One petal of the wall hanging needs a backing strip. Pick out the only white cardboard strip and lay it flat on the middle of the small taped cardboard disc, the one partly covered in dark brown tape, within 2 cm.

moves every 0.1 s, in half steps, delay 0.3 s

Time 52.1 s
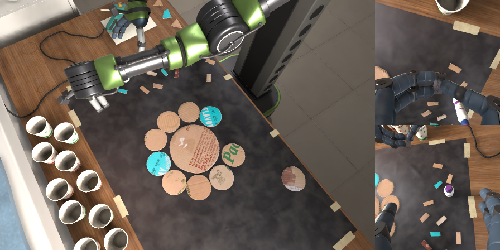C568 R456664387466585461438511578126t500425645i512574646m488574646e523660470 L432678342497600502433496574007t500513628i512489630m488489630e525614361

L519498496497498508500
L539498491495494516500
L563500486491488525500
R504498500 L583498484489484533500
L597498481487480539500
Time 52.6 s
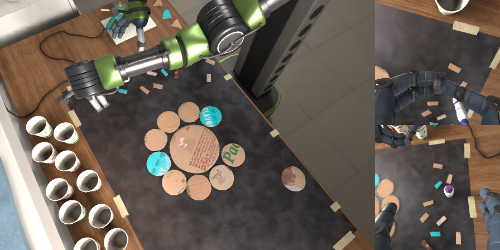C568 R456664387466585461438511578126t500425645i512574646m488574646e523660470 L432678342495600502433496574007t500513628i512489630m488489630e529620362

L605498479486480541500
L608500478485478543500
L608500478485478543500
L608502478485478543500
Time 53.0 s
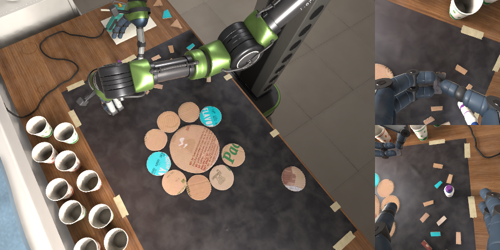C568 R456664387466585461438511578126t500425645i512574646m488574646e523660470 L442678339480598496429488569007t500513628i512489630m488489630e544638365

L609502477485478543500
L616502474488478535500
L624500472492476524500
L631500469497474512500
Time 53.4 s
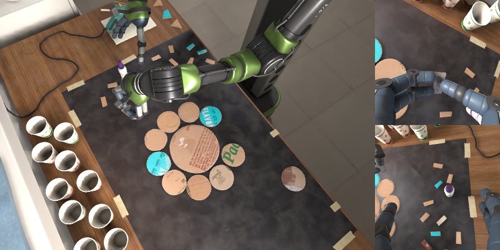C568 R456664387466585461438511578126t500425645i512574646m488574646e523660470 L459678335459590485425476562007t500513628i512489630m488489630e568654373

L632502467501474506500
L632502467502472501500
L633504468504472498500
L633504468504472498500
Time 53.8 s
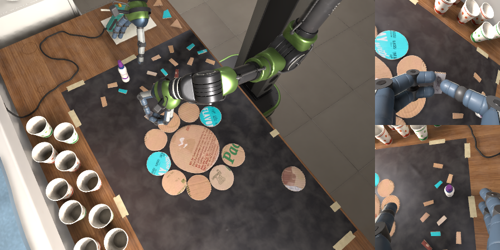C568 R456664387466585461438511578126t500425645i512574646m488574646e523660470 L478678329448582475422467553007t500513628i512489630m488489630e588661383

L635504467504472498500
L635506467502472497500
L633508468502472497500
L633510468502470497500
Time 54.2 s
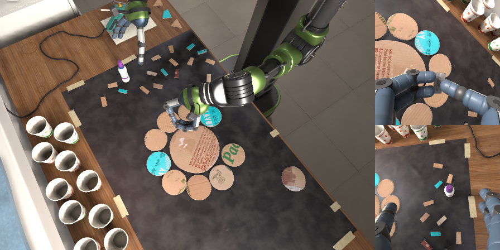C568 R456664387466585461438511578126t500425645i512574646m488574646e523660470 L499679323452582469415465540007t500513628i512489630m488489630e601662391

L633510468500470496500
L632510467499470494500
L632512467499470494500
L632514467499470494500
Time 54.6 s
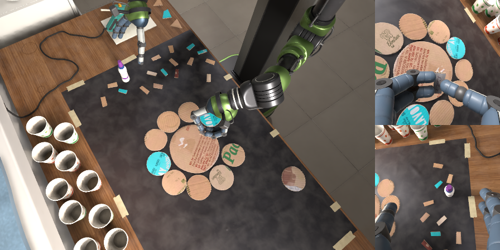C568 R456664387466585461438511578126t500425645i512574646m488574646e523660470 L520680317458583463410466526007t500513628i512489630m488489630e608661402

L633514465499470494500
L635518467497470493500
L635518467497470493500
L632520467498468492500
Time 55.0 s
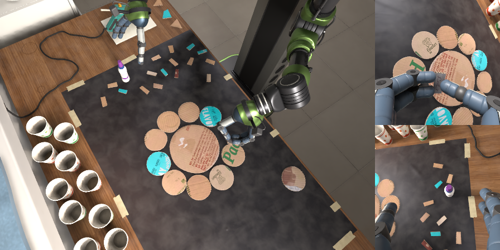C568 R456664387466585461438511578126t500425645i512574646m488574646e523660470 L542682311466584457406468511007t500513628i512489630m488489630e609660411

L632522467498468492500
L632526467498468492500
L632528467498468492500
L630530466500470493500
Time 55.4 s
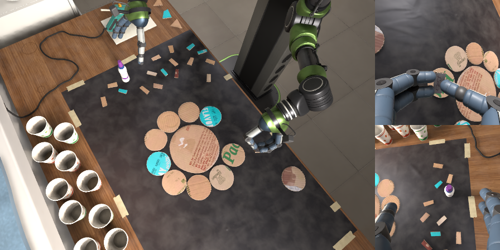C568 R456664387466585461438511578126t500425645i512574646m488574646e523660470 L563685305476584451405470496007t500513628i512489630m488489630e605659417

L630530466500470493500
L619530469500472493500
L604528473499476494500
L574520480499482494500
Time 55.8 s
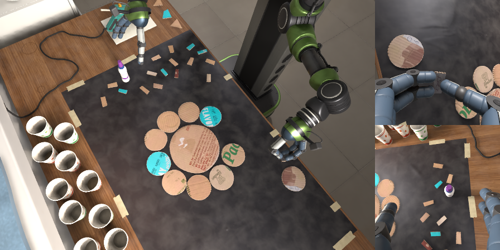C568 R456664387466585461438511578126t500425645i512574646m488574646e523660470 L584689299488584447406473480007t500513628i512489630m488489630e599659417

L544512490
hold
hold
hold
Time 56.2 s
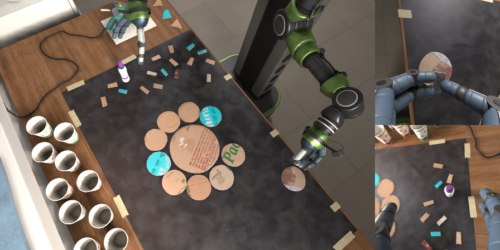C568 R456664387466585461438511578126t500425645i512574646m488574646e523660470 L601694294497584446409476467007t500513628i512489630m488489630e595660413

hold
L496504495509500501500
L491508487519500503500
L486516477531500503500
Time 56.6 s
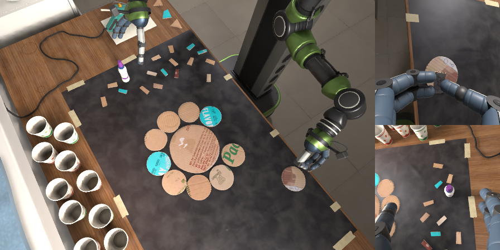C568 R456664387466585461438511578126t500425645i512574646m488574646e523660470 L603694293499584446409477465007t500513628i512489630m488489630e595660412

L485522472540500504500
L483528470546500503500
L485532472548500502500
L489536476548500502500
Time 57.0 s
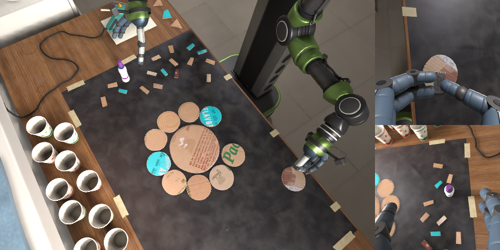C568 R456664387466585461438511578126t500425645i512574646m488574646e523660470 L601697291498591458409481462007t500513628i512489630m488489630e598661404

L492538483547500504500
L495536490540500504500
L497532493531502503500
L499526497521502501500
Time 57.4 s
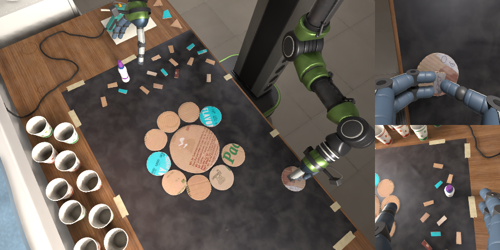C568 R456664386466585461438511578126t500425645i512574646m488574646e523660470 L599702287497598481409490459006t500513628i512489630m488489630e601662391

L500520500
L502512501
L501506503
hold
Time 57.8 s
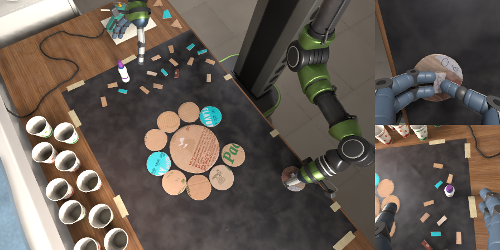C568 R456664386466585461438511578126t500425645i512574646m488574646e523660470 L599708286496600498409496458006t500513628i512489630m488489630e603661380

hold
hold
hold
L499500502
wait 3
L501500503
Lt500502500i500498500m500498500
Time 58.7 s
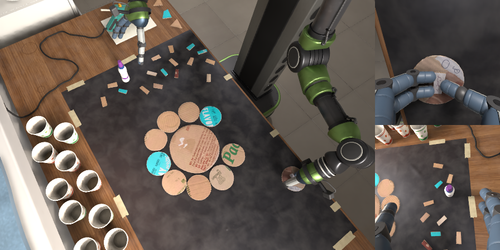C568 R456664387466585461438511578126t500425645i512574646m488574646e523660470 L599709286496600499409496458006t500512628i512489630m488489630e603661379

Lt500503500i500497500m500497500
Lt500505500i500495500m500495500
Lt500509501i500491500m500492500
Li500492500m500492500
Lm500494501
hold
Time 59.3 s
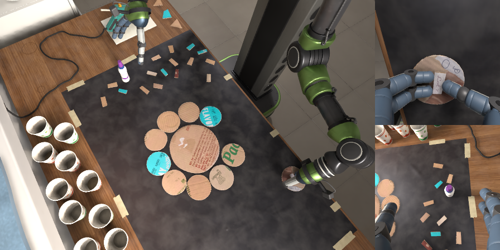C568 R456664387466585461438511578126t500425645i512574646m488574646e523660470 L599710287496600499409496458013t500516628i512486630m488486630e603661380

hold
L501492503
L501484503
L500470504496498500500t500503500i500496500m500496500
L500458507490498501500m500497500
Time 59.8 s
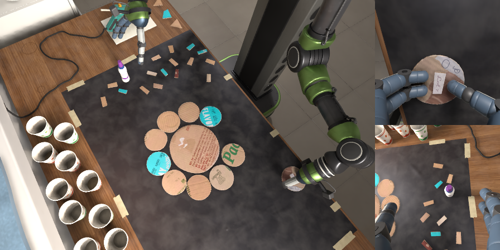C568 R456664387466585461438511578126t500425645i512574646m488574646e523660470 L599709287496600499409496458026t500522629i512479630m488479630e603661380

L500446512481500500500t500508500i500492500m500492500
L500434519472500499500t500515509i500485509m500485509
L500426531466500498500t500507500i500493500m500493500
L499420542460498496500t500511510i500489510m500488509
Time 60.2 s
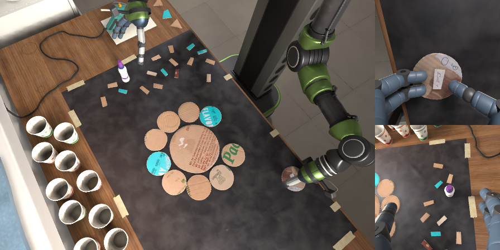C568 R456664386466585461438511578126t500425645i512574646m488574646e523660470 L599706287496600497409495458031t500524629i512477630m488477631e603661381

L500420552457498497500t500515511i500489510m500489510
L502424560457500497500t500522512i500481511m500481511
L501432562459500498500t500525506i500476506m500476506
L500444557464500496500t500527502i500475503m500476503
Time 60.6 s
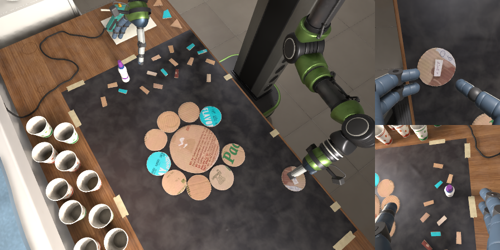C568 R456664386466585461438511578126t500425645i512574646m488574646e523660470 L599695290497598480409489459052t500535634i512466635m488466635e601662391

L501460543473500497500i500483501
Li500488500m500488500
L501490513i500494499m500493499
hold
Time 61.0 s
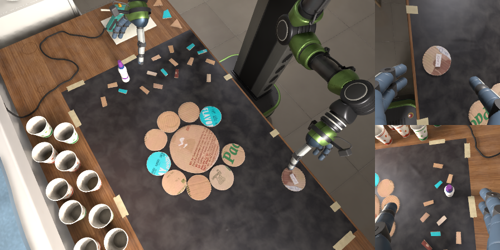C568 R456664387466585461438511578126t500425645i512574646m488574646e523660470 L599683300499590456409480463117t500569646i512435647m488435647e596660413

Li500498500
hold
hold
hold
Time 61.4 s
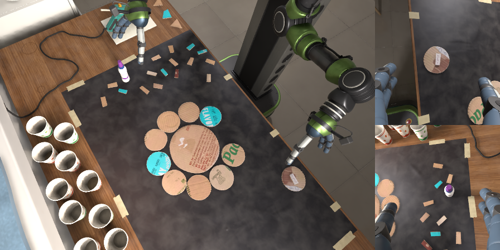C568 R456664387466585461438511578126t500425645i512574646m488574646e523660470 L599681302499588452409479464126t500575646i512427646m488426646e595659416

hold
hold
hold
hold
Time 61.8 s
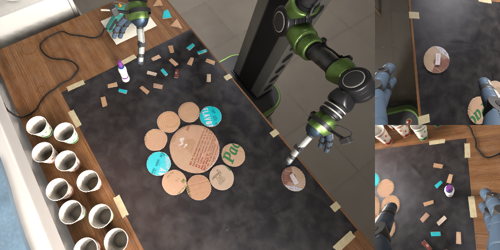C568 R456664387466585461438511578126t500425645i512574646m488574646e523660470 L599681302499588452409479464126t500575646i512426647m488426646e595659416

L502498501
hold
hold
hold
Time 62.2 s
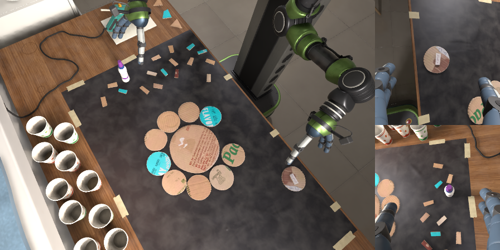C568 R456664387466585461438511578126t500425645i512574646m488574646e523660470 L599681302499588452409479464126t500575646i512426647m488426646e595659416

done
